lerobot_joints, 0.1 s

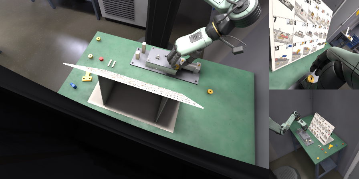R joints -36 25 73 -39 -105 95, 589 211 916, 1 -3 -100, 39 -92 3, 31, tips 20 31 148, 31 81 150, 8 81 150, -13 48 80. Torso joints 771. Base. Camera 978 136 1405, -37 -14 -92, -33 94 -1
{"j1.pos": -36.2, "j2.pos": 24.6, "j3.pos": 73.4, "j4.pos": -38.8, "j5.pos": -104.6, "j6.pos": 95.0, "grip.pos": 27, "thumb_x.pos": 19.6, "thumb_y.pos": 31.1, "thumb_z.pos": 148.4, "index_x.pos": 30.6, "index_y.pos": 81.0, "index_z.pos": 149.9, "middle_x.pos": 7.8, "middle_y.pos": 80.8, "middle_z.pos": 149.9, "ring_x.pos": -13.4, "ring_y.pos": 48.5, "ring_z.pos": 79.6, "t1.pos": 770.7, "forward.pos": 0.0, "left.pos": 0.0, "turn_left.pos": 0.0}

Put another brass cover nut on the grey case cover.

{"j1.pos": -36.8, "j2.pos": 23.3, "j3.pos": 76.3, "j4.pos": -39.2, "j5.pos": -101.8, "j6.pos": 88.9, "grip.pos": 27, "thumb_x.pos": 19.9, "thumb_y.pos": 31.2, "thumb_z.pos": 148.4, "index_x.pos": 30.5, "index_y.pos": 81.1, "index_z.pos": 149.9, "middle_x.pos": 7.5, "middle_y.pos": 80.0, "middle_z.pos": 149.6, "ring_x.pos": -13.4, "ring_y.pos": 48.0, "ring_z.pos": 79.0, "t1.pos": 770.7, "forward.pos": 0.0, "left.pos": 0.0, "turn_left.pos": 0.0}
